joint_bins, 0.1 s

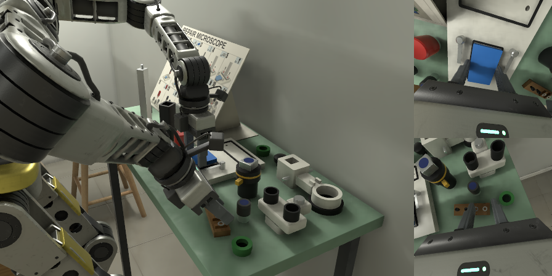R joints 28 93 -75 139 6 -48 88, 328 -334 53, 61 -3 -79, -4 -100 0, 36. L joints 85 -7 -110 80 -92 70 -87, 371 -101 40, 0 0 -100, 9 -100 0, 55. Torso joints 405. Base. Camera 78 -847 484, 36 82 -44, 92 -40 -1

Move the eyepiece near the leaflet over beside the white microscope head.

128 128 128 128 128 128 128 83 127 128 128 127 128 128 127 104 128 128 128 128
